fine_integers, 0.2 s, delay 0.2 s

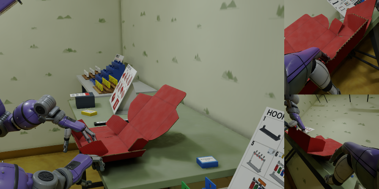R 471 -272 824, 55 48 -68, 51 46 73, 36, tips 15 21 124, 21 73 125, 4 71 125, -13 73 122. L 465 32 808, 13 -3 -99, -95 28 -13, 96, tips 15 12 123, 21 -106 124, 4 -109 125, -13 -107 121. Base. Camera 344 -1295 1305, 28 94 -21, 96 -29 -3
47085,-27158,82428,10693,23831,10289,3577,1502,2103,12408,2118,7252,12497,443,7109,12474,-1254,7280,12179,46501,3222,80759,-18306,24469,-1583,9600,1530,1239,12296,2110,-10552,12428,382,-10917,12492,-1273,-10674,12148,0,0,0

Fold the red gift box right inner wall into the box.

48830,-24631,87755,8796,25372,10557,3691,1512,2075,12413,2116,7258,12495,365,7392,12560,-1252,7297,12182,46217,3315,79928,-18228,24993,-981,8952,1478,1181,12341,2100,-10503,12462,545,-9210,12793,-1269,-10638,12121,-2,-2,0
